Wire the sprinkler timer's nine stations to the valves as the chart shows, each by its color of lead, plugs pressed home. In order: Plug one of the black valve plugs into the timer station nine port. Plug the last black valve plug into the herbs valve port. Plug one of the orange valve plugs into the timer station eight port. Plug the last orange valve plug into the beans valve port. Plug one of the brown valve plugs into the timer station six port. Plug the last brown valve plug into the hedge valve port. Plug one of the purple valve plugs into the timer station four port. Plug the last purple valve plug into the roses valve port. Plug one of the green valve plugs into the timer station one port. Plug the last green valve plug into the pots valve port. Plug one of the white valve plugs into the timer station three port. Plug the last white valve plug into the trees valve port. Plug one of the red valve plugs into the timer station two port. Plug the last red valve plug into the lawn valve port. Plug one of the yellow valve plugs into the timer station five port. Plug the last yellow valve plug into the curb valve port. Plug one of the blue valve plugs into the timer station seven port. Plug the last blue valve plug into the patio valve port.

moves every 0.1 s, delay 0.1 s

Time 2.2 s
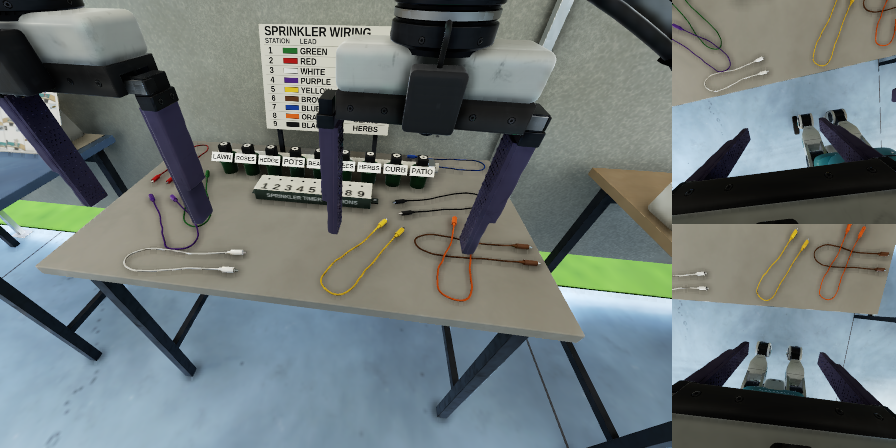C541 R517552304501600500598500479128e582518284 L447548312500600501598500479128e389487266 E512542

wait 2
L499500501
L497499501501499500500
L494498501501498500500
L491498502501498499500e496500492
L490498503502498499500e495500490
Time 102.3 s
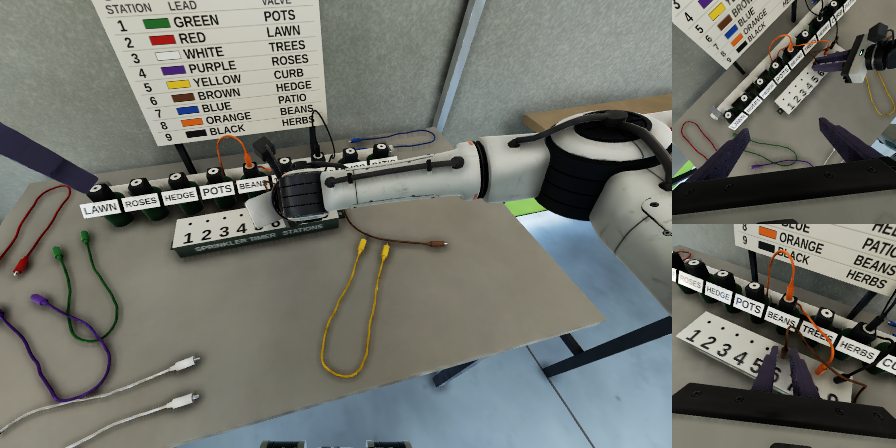C549 R466608357463569562585499552023e563541304 L409557323515594531590500456128e366519240 E500550

R506481489499500500500e508483501
R509471484498500499500 L504501500499499500467
R512462481497501498500 L510501501498496501500
R518456480496501498504 L521503502496491502460
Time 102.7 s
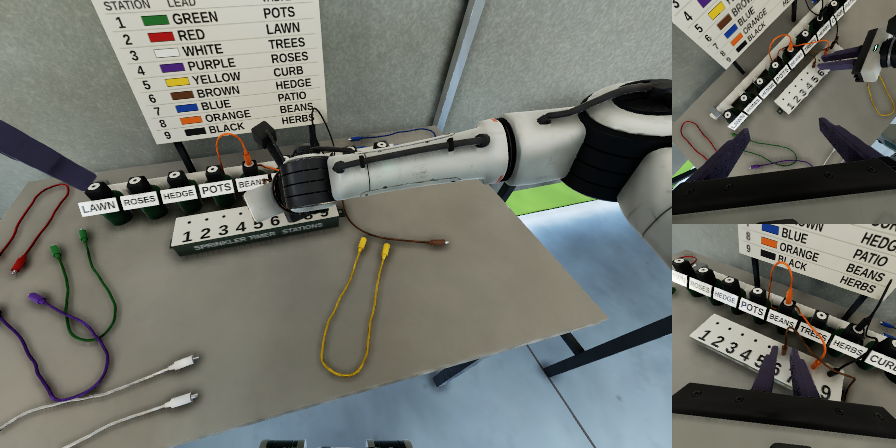C549 R469599352463570561585499552023e566533304 L410556323515594531590499457128e366518241 E500550

R529457480495501497500e524468494 L534506503493486503460
R540464482495501497508e534470490 L546509505490482503460e524461540
R551475485495502497500e544478486 L555512505488479502460e536462549
R559485487494502496500e550487481 L559514507487477501460e546465551
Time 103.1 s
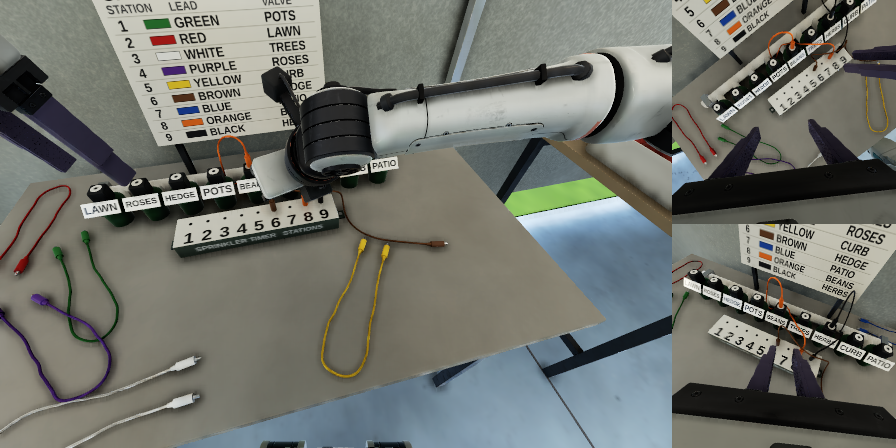C549 R481582343467575557586499551031e578522301 L423560324506597523597500476088e373506252 E500550

R563487488494501496500e553491476 L561513508487475500460e553471551
R564488488494501497500e554494471 L562512508487475499460e555481548
R563488487494502497500e551496467 L562512508487476497478e554491543
R563488487494502496504e547499463 L562512508487475495500e551500538
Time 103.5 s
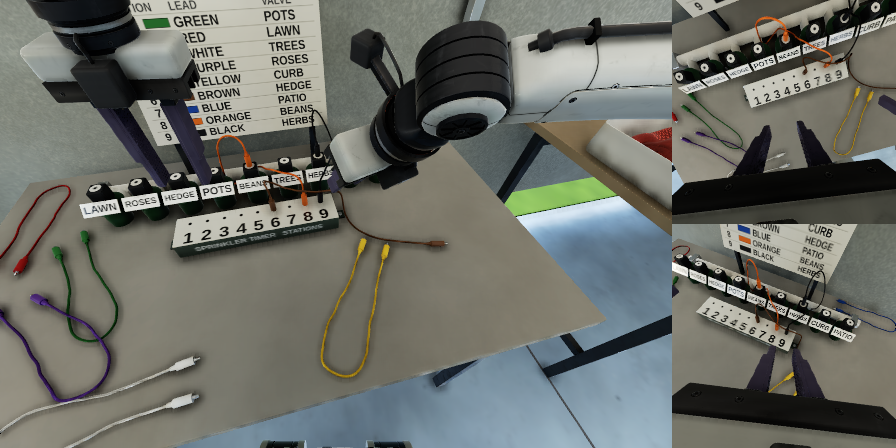C549 R507575338471580552587500549031e601517291 L450565327499600503599501513048e396493275 E500550

R564489489494501496500e544502460 L562511508488474494500e547507533
R565489490494501497500e541505457 L563511508488475493500e543512528
R566489488494502497500e536507456 L564512509489475492500e536523527
R566489487494502496500 L564512509489474491500
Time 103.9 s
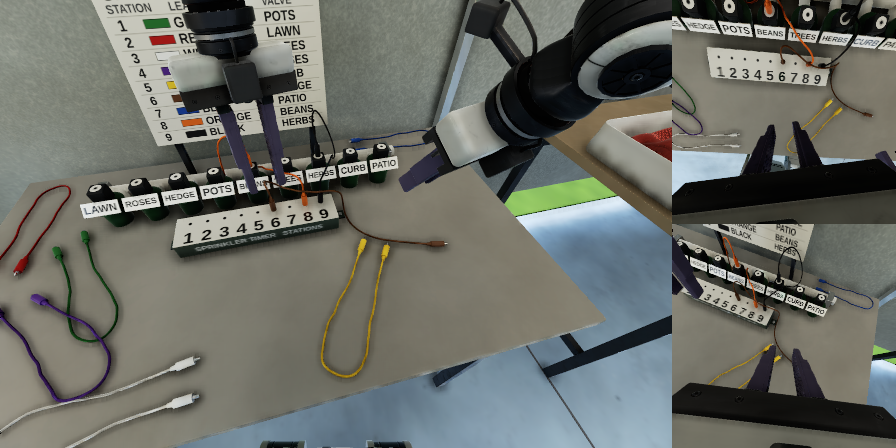C549 R535570333476585546588500547034e621518273 L478571330509598484587500549032e418495290 E500550

R566489488494501496497 L563512510490473489500
R567488488494501497500 L564512511492473488500e519529515
R567486486494502497500 L564513511492473487500e515532514
R562486487494502497507 L560517511493473486500e508531511
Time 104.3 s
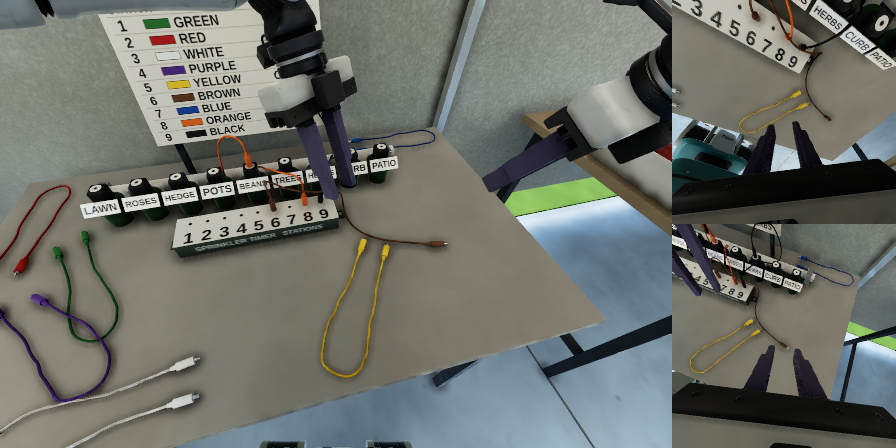C549 R560566328480589540589499546035e633523254 L503576333527593476565501576032e431508299 E500550

R556489489494501497514 L554523512495473486500
R545492491495501497500 L548531511497474485500
R531494495 L543539509498474485500
R517497497 L535543507499477487500e499525504
